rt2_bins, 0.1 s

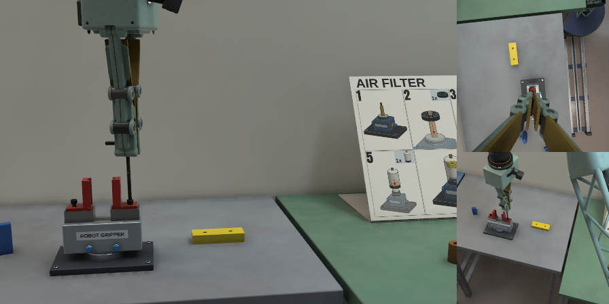R 623 -575 189, 0 -1 -100, 25 97 -1, 4. Camera 597 257 336, -15 -97 -20, -99 15 0

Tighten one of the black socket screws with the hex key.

0 128 128 128 129 128 97 255
